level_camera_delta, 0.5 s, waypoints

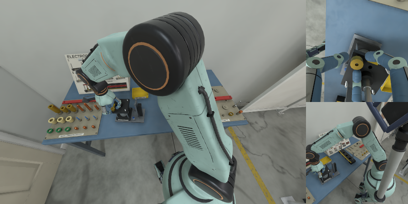R -240 510 319, 0 100 0, 20 0 98, 35, tips 0 -25 146, 23 13 146, -22 13 146. Base. Head -24 54. Camera 1520, 0 81 58, 100 0 0

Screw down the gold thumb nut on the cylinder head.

R500501500500500500492t500504500i496498500m504498500
